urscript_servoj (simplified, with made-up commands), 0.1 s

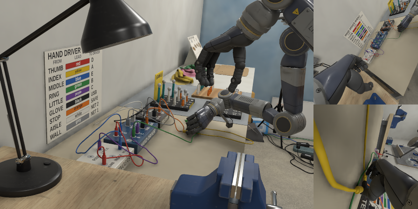R joints 39 -1 19 90 64 -85 -156, 412 -380 6, 80 -23 -56, 28 96 1, 9, tips 18 30 107, 18 64 108, 6 44 74, -10 40 66, -22 39 60. L joints 48 79 -50 99 86 -92 -9, 480 168 338, 5 1 -100, -59 81 -2, 47, tips 15 -16 124, 21 -78 125, 4 -78 126, -12 -78 122, -27 -80 110. Torso joints 598. Base. Camera 745 901 500, -15 -95 -28, -99 14 6
right: servoj([0.6845, -0.0209, 0.3366, 1.5757, 1.1192, -1.4818, -2.7246])
right: rq_move(230)
right: set_thumb([0.018, 0.030, 0.107])
right: set_index([0.018, 0.064, 0.108])
right: set_middle([0.006, 0.044, 0.074])
right: set_ring([-0.010, 0.040, 0.066])
right: set_little([-0.022, 0.039, 0.060])
left: servoj([0.8392, 1.3725, -0.8761, 1.7301, 1.5056, -1.6126, -0.1609])
left: rq_move(130)
left: set_thumb([0.015, -0.016, 0.124])
left: set_index([0.021, -0.078, 0.125])
left: set_middle([0.004, -0.078, 0.126])
left: set_ring([-0.012, -0.078, 0.122])
left: set_little([-0.027, -0.080, 0.110])
set_torso([0.598])
set_base([0.000, 0.000, 0.0000])

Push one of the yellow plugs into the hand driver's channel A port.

right: servoj([0.6830, -0.0178, 0.3359, 1.5583, 1.1158, -1.4710, -2.7400])
right: rq_move(229)
right: set_little([-0.021, 0.040, 0.059])
left: set_ring([-0.013, -0.078, 0.122])
left: set_little([-0.027, -0.080, 0.109])
set_base([0.000, 0.000, 0.0001])
